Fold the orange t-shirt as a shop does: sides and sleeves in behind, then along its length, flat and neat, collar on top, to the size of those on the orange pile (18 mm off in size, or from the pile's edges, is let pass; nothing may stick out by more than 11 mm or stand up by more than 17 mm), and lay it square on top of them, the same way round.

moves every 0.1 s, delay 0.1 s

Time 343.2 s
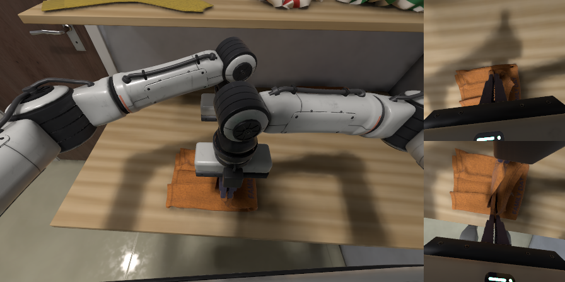C552 R510607288500600500600500497005e584552296 L512607328500600508600501497003e442548294 E497552

R503500500 L504500500
L503500500500501500500
R502500499500501500500 L502500500
R501500499
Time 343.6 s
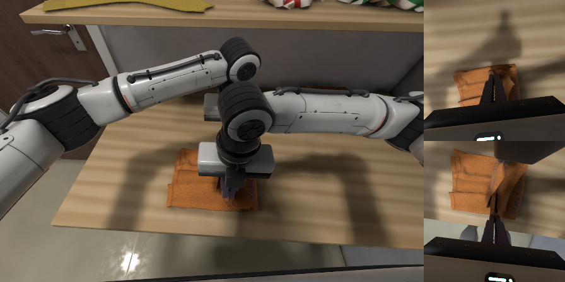C552 R511607288500600500600500496005e585552296 L513607327500600508600501496003e444548294 E497552

R500500500
hold
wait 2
R496501500 L496501500
R491503500 L491503500
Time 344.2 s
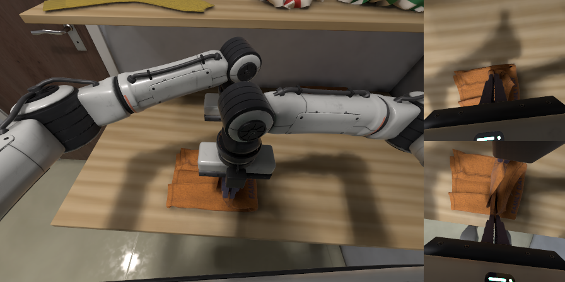C552 R511607288500600500600500495005e586552296 L513607327500600508600500496003e444548294 E497552

R487505500 L487505500
R485505501 L485505501
R484506500 L484506501
R483508500 L483507500
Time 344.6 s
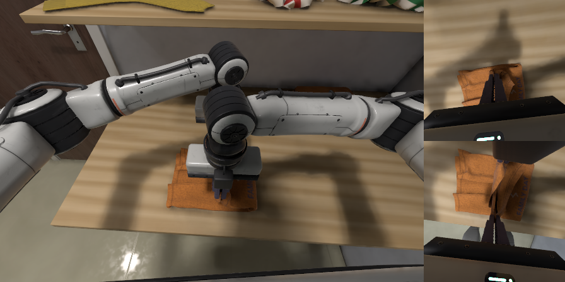C552 R505609289500600500600500495005e580553297 L507609328500600508600500496003e439549294 E497552

R482508501 L482508500
R481508501 L481509501
R482509500 L481510501500500500500
R482510500 L482510500
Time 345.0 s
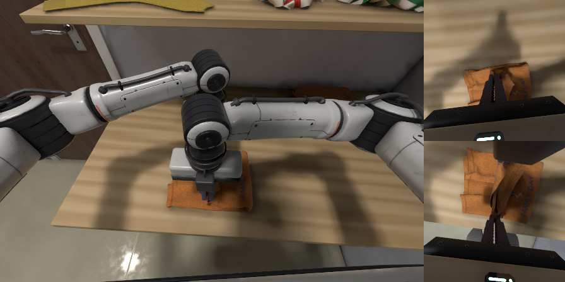C552 R498613289500600500600500495005e573555298 L499613328500600508600500496003e432552293 E497552

R483510501 L483510500
R484510501 L484510501
R485510500 L485510501
R487509500 L487509500
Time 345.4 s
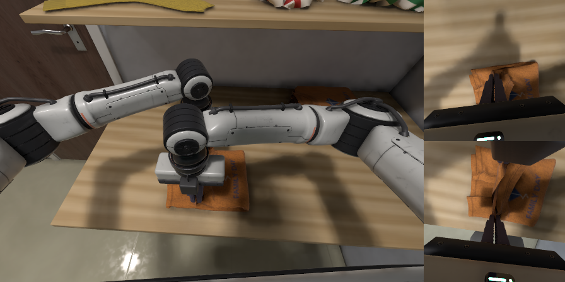C552 R490617289500600500600500495005e565557298 L492617328500600508600500496003e424554291 E497552

R489508501 L489508501
R491506501 L491506501
R495503500 L495504500
L498502500
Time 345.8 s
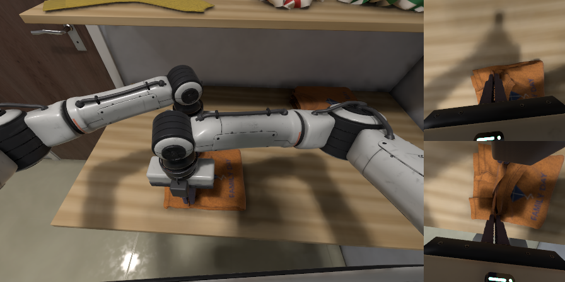C552 R486620289500600500600500495005e561559297 L488620328500600508600500496003e420556289 E497552

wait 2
L500500500
hold
R500501500500500500515 L500500500501500500514
R500501500500499500511 L500500500501500500513
L500500500500500500500
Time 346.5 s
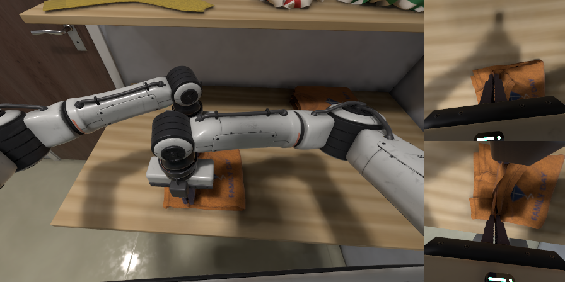C552 R486621289500600500600500495005e561559297 L488621328500600509600500496003e420556289 E497552

hold
L500500500500500500497
hold
hold
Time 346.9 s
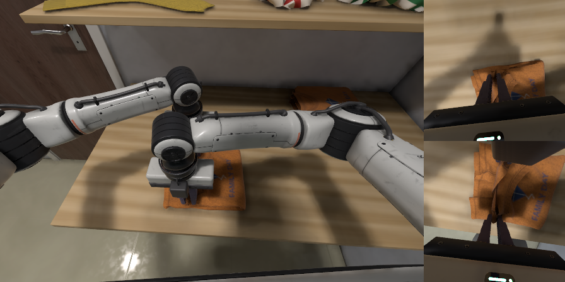C552 R486621289500600500600500496016e561559297 L487621328500600509600500496014e420556289 E497552

R498500500 L498501500
R495501500 L496501501
R493501500 L494502501
R493501500 L493502501500500500504
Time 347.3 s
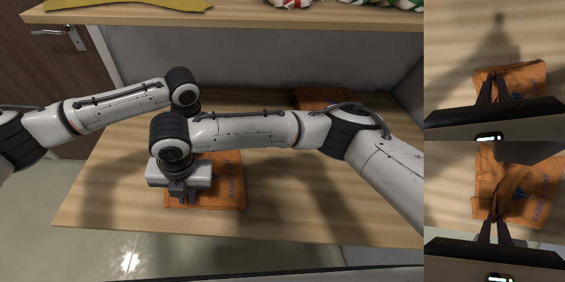C552 R484621289500600500600500496016e560559297 L486621328500600509600500496014e419556289 E497552

R493501500 L492501500
R492502500 L492501500
R492501500 L492501501500500500497
R492501501 L492501501
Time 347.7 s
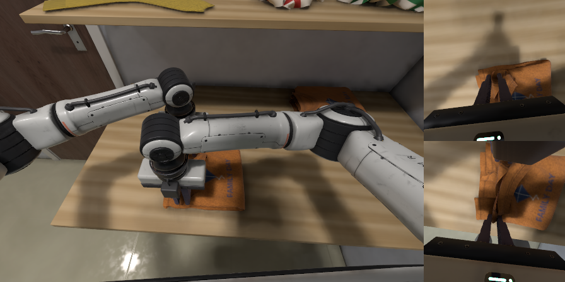C552 R481622289500600500600500496016e556559297 L483621329500600509600500496018e416556288 E497552

R491500501 L492500500
R491500500 L491500500500500500507
R491500500 L491500500
R492500500 L492500500
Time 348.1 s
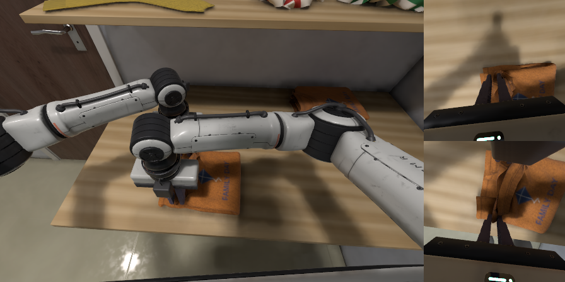C552 R477622290500600500600500496016e553559297 L479622329500600509600500496015e413556287 E497552

R492500500 L493500501
R492500500 L493501501
R493500500 L493500500
R494501501 L494500500
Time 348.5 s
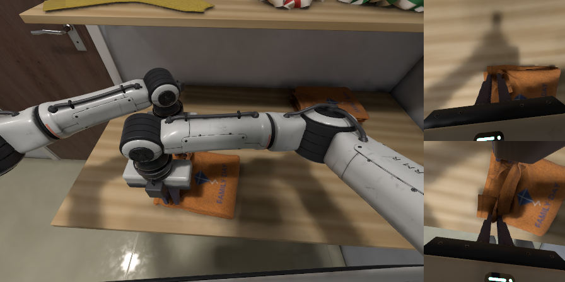C552 R474622290500600500600500496016e549559296 L476622329500600509600500495015e411556286 E497552

L496500500
R499500500
hold
hold
R500500500500500499500
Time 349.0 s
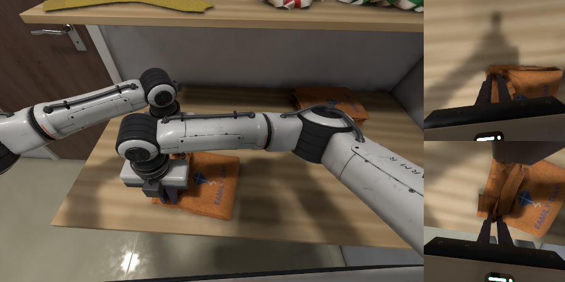C552 R473622290500600500600500496016e548559296 L474622329500600509600500495015e409556285 E497552

R500500500500500499518 L500500500500500500516
hold
hold
hold
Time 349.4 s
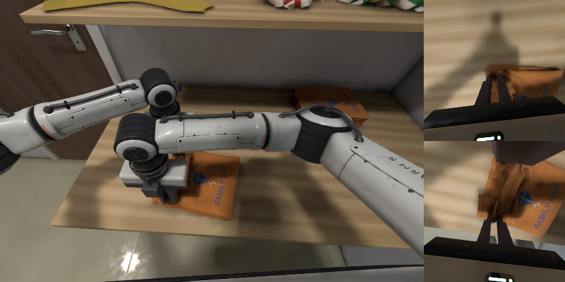C552 R473622290501600500600499496016e547559296 L474622329500600509600500495015e409556285 E497552

hold
hold
hold
R500496500 L500497501
R500490500e500491503 L500493501
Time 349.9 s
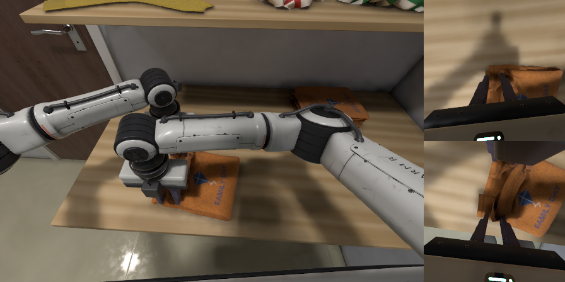C552 R473622290501600500600499496034e547559296 L474622329500600509600500495031e409556285 E497552

R499486500e499490503 L499490500
R499485500 L498489500
R501484500 L497488500
R503484501 L496488500
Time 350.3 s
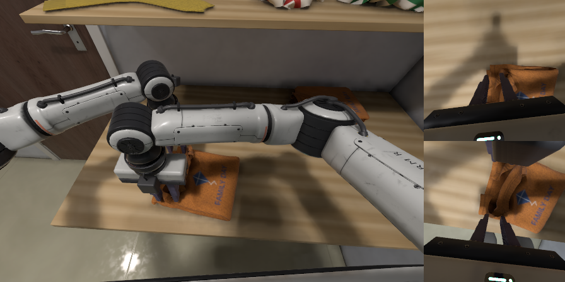C552 R472616290500600500600500496034e547556297 L474617329500600509600500496031e409554285 E497552

R510485501 L494487500
R517486501 L492486499
R522489501 L489487499
R523493501e523491505 L487488498
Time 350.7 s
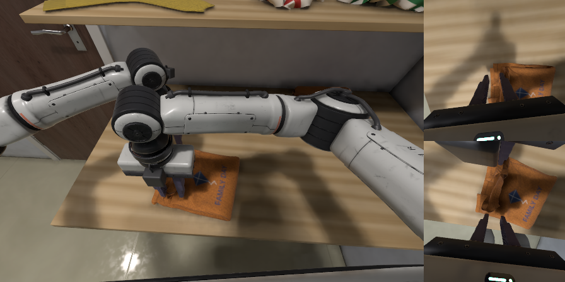C552 R478609290500600500600500496034e550553298 L471611329501600509600500496031e406552285 E497552

R523496501e524486505 L485490498
R523499501e523490503 L484493498
R523500502e523496501 L485496498
R522500502 L485498498
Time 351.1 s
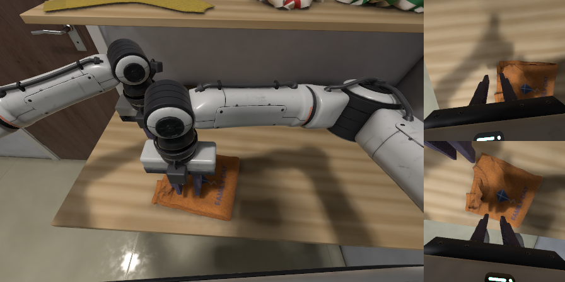C552 R488608291500600500600500496034e561549300 L464608328501600509600500495031e401550283 E497552

R521500502 L485498498
R521500501 L485498497
R520500502 L486499497
R518500502 L487500497
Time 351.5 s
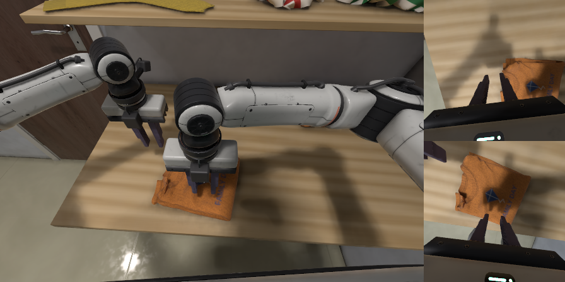C552 R498608292500600500600500496034e571549300 L458607327501600509600500496031e396549279 E497552

R516500502 L489500498
R514500501 L490499498
R509501501 L493499499
L498500499
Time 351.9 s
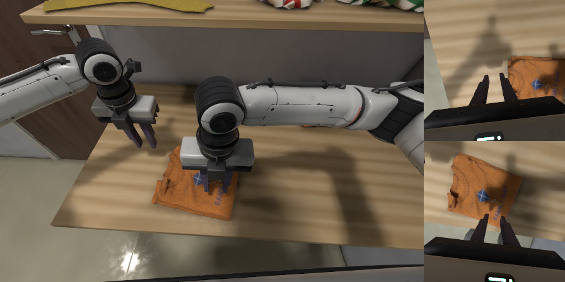C552 R504608292500600500600500496034e578549298 L453606326500600509600500496031e392549276 E497552

R501500500
hold
R500500500500500500478 L500500500500501500468
R500501501500501500500 L502500498499501499500
R502503502500502501500 L505500494499501497500
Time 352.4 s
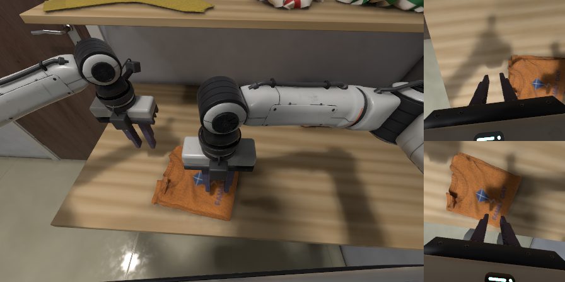C552 R505608292500600500600500496034e579549298 L453606326501600509600500495031e392549276 E497552

R503504502500503502500 L507500492499501496500
R503504502500503502500 L508500490499502496500e496499497
R503505503501504502500 L509501488498503496500
R504506503501504502500 L511502487498503495500
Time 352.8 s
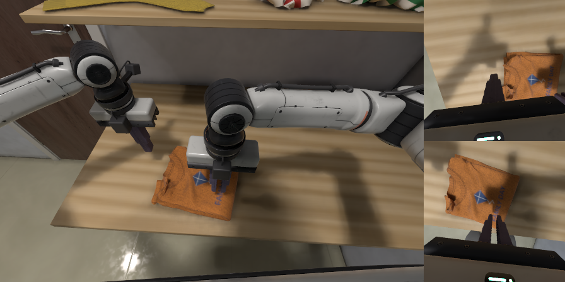C552 R506609293498600500600502491012e581550297 L456606322506600507600494492000e391549275 E497552

R504506503500504502500 L512502487498502494500
R503507503500504502500 L513502486498502494500
R503507502500505502500 L513502485498503494500
R503508502500505503500 L514503484498503493500
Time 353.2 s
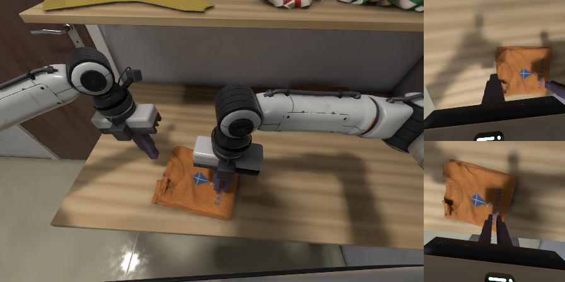C552 R507612295495600501599505485012e585552296 L462607316515599504598486489000e389550273 E497552

R502508502501504503500 L515504484497503493500
R501508501501503502500 L515504484497504493500
R500508501500502501500 L515504483498504494500
R500508501 L516505483498503494500
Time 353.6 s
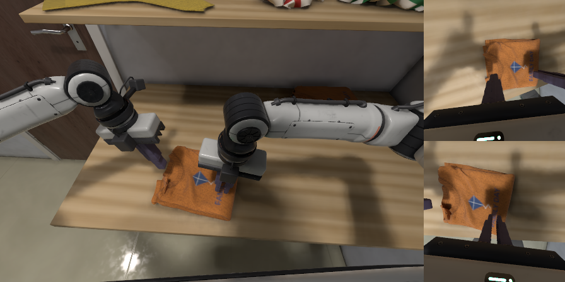C552 R508616295491600502597509479012e589555294 L468609309525597499596475484000e388553271 E497552

R501508501 L517507483497503494500
R501508501 L517509484497503494500
R501508501e501500499 L514510486497503495500
R500507500 L510510489498502495500
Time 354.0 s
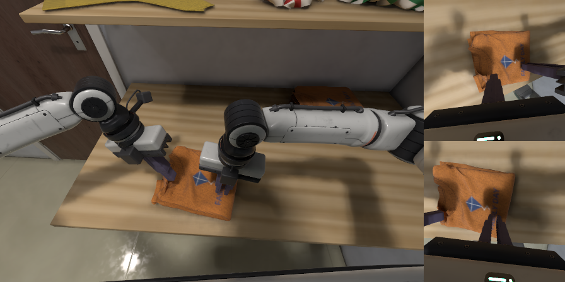C552 R508619296491600502597509479012e589557293 L475612301533594494592466481000e388557269 E497552

R500506500 L505511493499501497500
R500506500 L501513497499501499500
R500506501 L500513499
R500505500 L500512499
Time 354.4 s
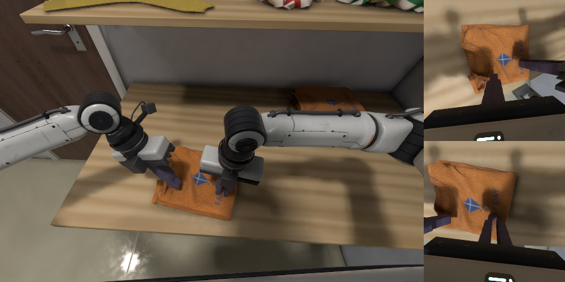C552 R508622296491600502597509479012e589558293 L477617299536593492591463480000e387560267 E497552

R500503499 L500508499
L500503500
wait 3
R500501500
R500502501
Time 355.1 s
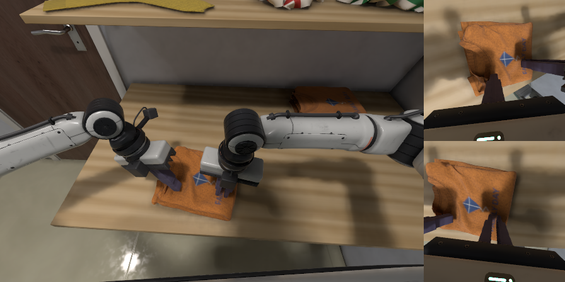C552 R508623296491600502597509479012e589558292 L477620299536593492591463480000e388562267 E497552

hold
R500502500
hold
hold
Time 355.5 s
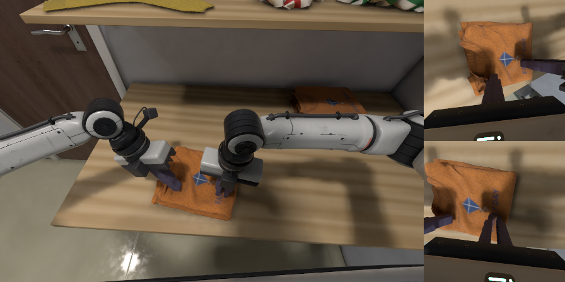C552 R508624296491600502597509479012e589559292 L477620299536593492591463480000e388562267 E497552

R500501500
R500502500
hold
R500502500
hold
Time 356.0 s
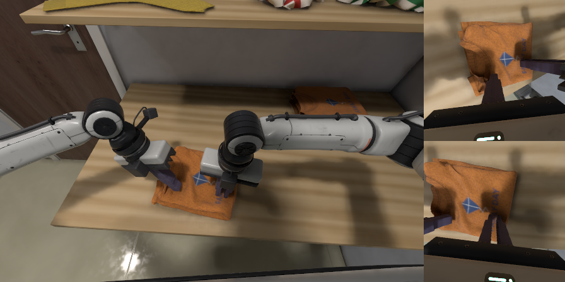C552 R508624296491600502597509479012e589559292 L477620299536593492591463480000e388562267 E497552

hold
R500501500
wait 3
R500501500
R500502500
hold
hold
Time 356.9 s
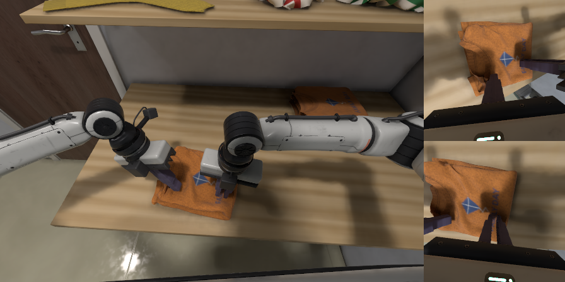C552 R508625296491600502597509479012e589559292 L477620299536593492591463480000e388562267 E497552

R500502500
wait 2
L497500501
R500502500 L495501502
L493501502
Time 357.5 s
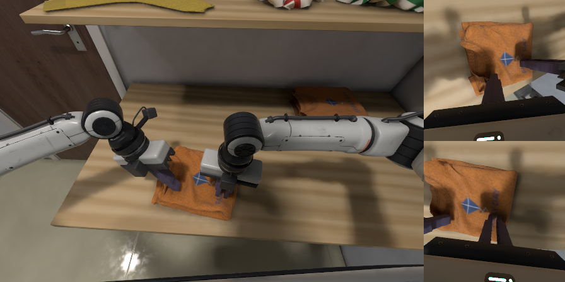C552 R508625296491600502597509479012e589559292 L476620299536593492591463480000e387561267 E497552

R501503500 L493501501
L492501502
L492501502500499500500
L492501502
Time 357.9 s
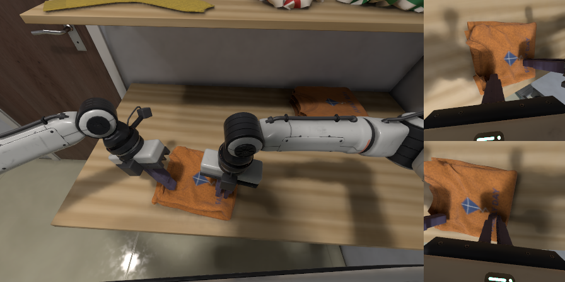C552 R508625296491600502597509479012e589559292 L473621300536593492591463480000e386561265 E497552

L491501502
L490502502
L491502502
R500503500 L492501502
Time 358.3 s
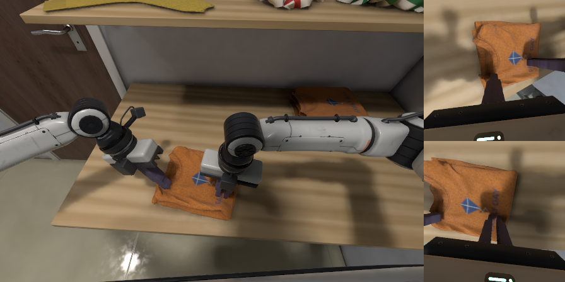C552 R508625296491600502597509479012e589559292 L469621300537593492591463481000e383560263 E497552

L491501502
L491501502
L492501502
L492501503
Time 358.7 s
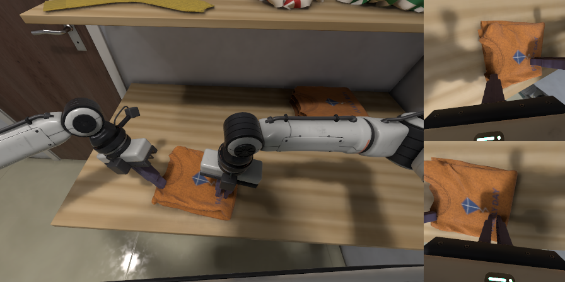C552 R508625296491600502597509479012e589559292 L465622301537593492591463481000e382560261 E497552

L492501503
L493501502
L495500501
L497500501
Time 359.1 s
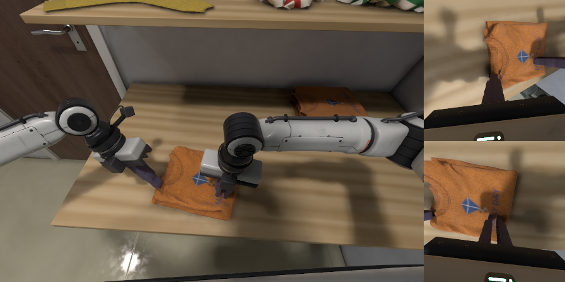C552 R508625296491600502597509479012e589559292 L462622302537593492591463481000e380559259 E497552

hold
hold
hold
L497495500
L495490501
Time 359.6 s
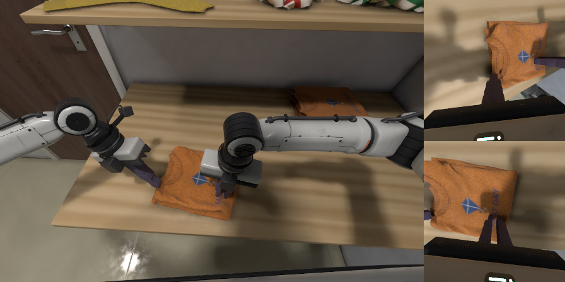C552 R508625296491600502597509479012e589559292 L462622302537593492591463481000e380559259 E497552

L495488503
L496488504
L497488507
L500488511
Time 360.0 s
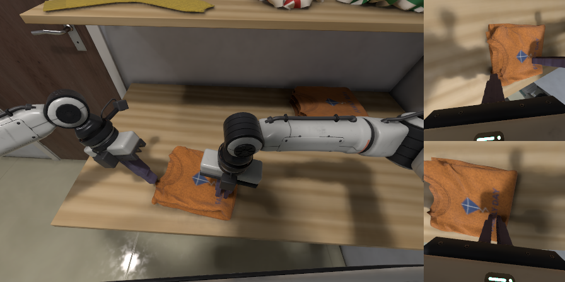C552 R508625296491600502597509479012e589559292 L459617303536593492591463481000e379557258 E497552

L503489516
L503491520500500500500e508495514
L504492523
L505495523
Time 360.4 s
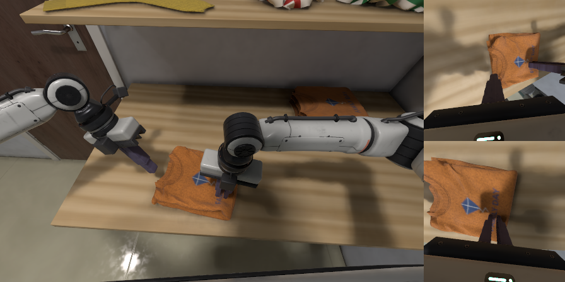C552 R508625296491600502597509479012e589559292 L460612310537593492591462481000e382555263 E497552

L506497523502499499500
L506498522503499499500
L506499521504499499500
L506500520504498500500
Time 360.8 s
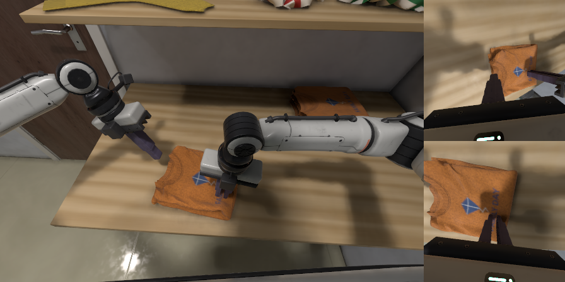C552 R508625296491600502597509479012e589559292 L462610320538592494590462480000e386555269 E497552

L506500517503498500500
L506500516502499500500
L506500514502499499500
L505500511502499499500
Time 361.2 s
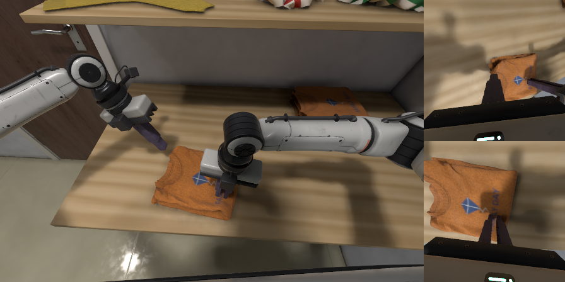C552 R508625296491600502597509479012e589559292 L465610328538592499591462481000e390555272 E497552

L503500507
L501500503501500500500
hold
hold
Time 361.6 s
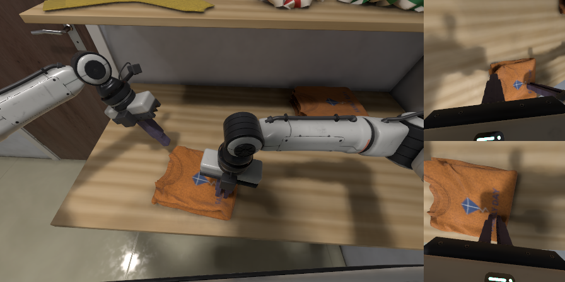C552 R508625296491600502597509479012e589559292 L467610331539592501590462481000e392556274 E497552

L508500499500500501500
L517500498500500502500
L522501497501500502500
L521501497501500502500
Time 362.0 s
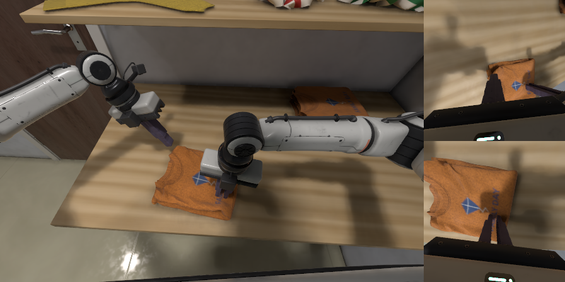C552 R508625296491600502597509479012e589559292 L470610330537593501591463480000e394556275 E497552

L521501497501500502500
L521502497500500502500
L520502497500500503500e513497510
L519502497501500503500
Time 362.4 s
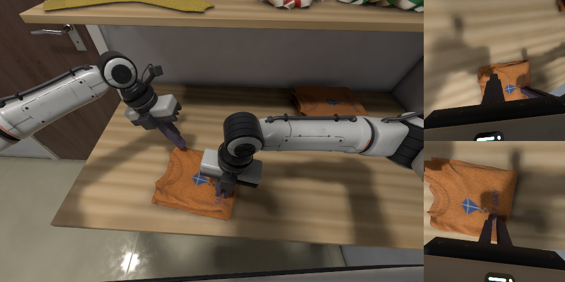C552 R508625296491600502597509479012e589559292 L479611329534594502592467480000e399556279 E497552

L519504496
L519508495
L517512495
L514515495
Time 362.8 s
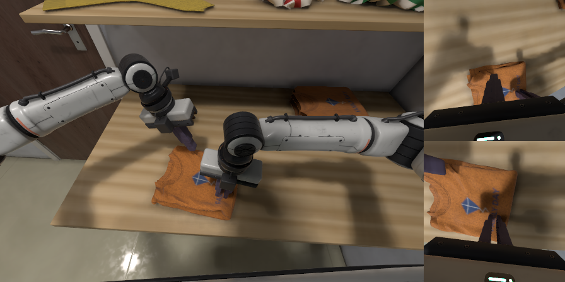C552 R508625296491600502597509479012e589559292 L488612327532595503593469480000e405556283 E497552

L507515497
L500514500500500500500
L494512501
L491508503
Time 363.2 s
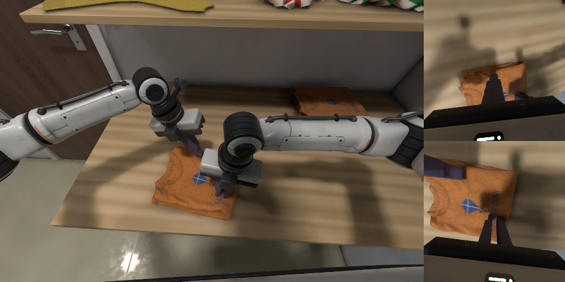C552 R508625296491600502597509479012e589559292 L491619326532595502593469480000e407559283 E497552

L490504503
L489502503
L488501503
L487501503
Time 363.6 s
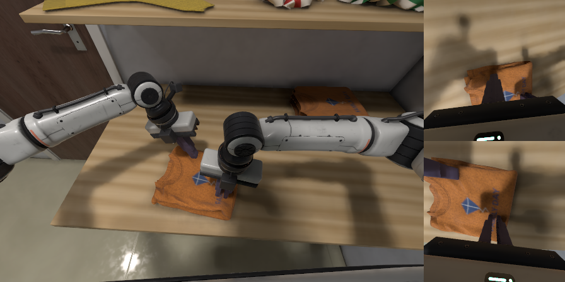C552 R508625296491600502597509479012e589559292 L487621327532595503593469480000e405560281 E497552

L488501503
L488501503
L489501502
L490501502
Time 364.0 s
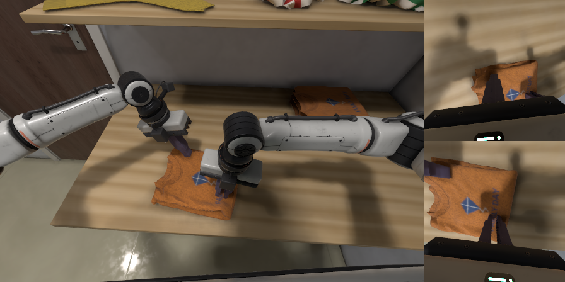C552 R508625296491600502597509479012e589559292 L482621328532595502593469480000e402560279 E497552

L491500503
L491500503
L491500502
L491501502
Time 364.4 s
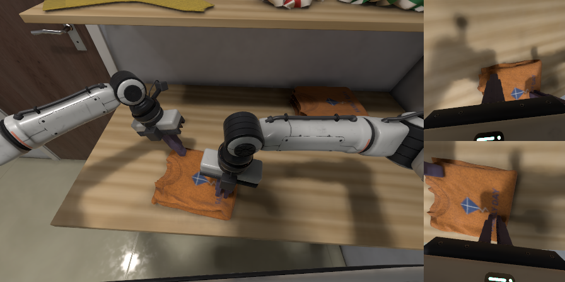C552 R508625296491600502597509479012e589559292 L477622329532595503593469480000e399560278 E497552

L492501502
L494500501
L496500501
hold
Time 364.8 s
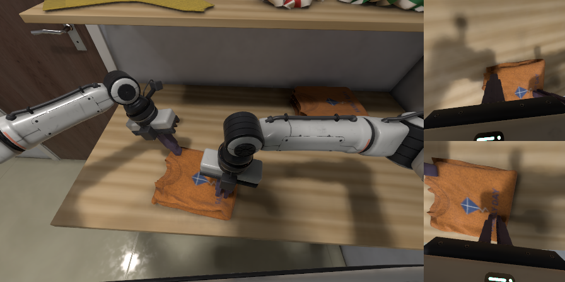C552 R508625296491600502597509479012e589559292 L474622330532595502593469480000e397559277 E497552

hold
hold
L500502500
L500505500
L500506500
